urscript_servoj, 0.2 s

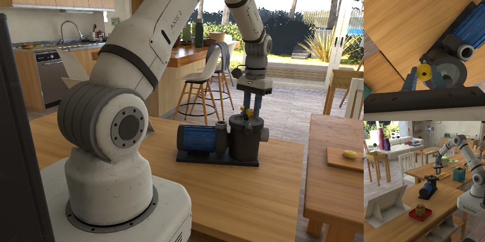R joints 11 39 91 0 50 -167, 639 -113 229, 0 0 -100, 40 91 0, 30. Torso joints 585. Base. Camera -240 -296 528, 83 43 -36, 46 -89 1
servoj([0.1914, 0.6870, 1.5818, -0.0046, 0.8733, -2.9134])
rq_move(187)
set_torso([0.585])
set_base([0.000, 0.000, 0.0000])

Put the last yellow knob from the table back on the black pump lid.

servoj([0.1898, 0.7175, 1.5958, -0.0049, 0.8273, -2.9108])
rq_move(255)
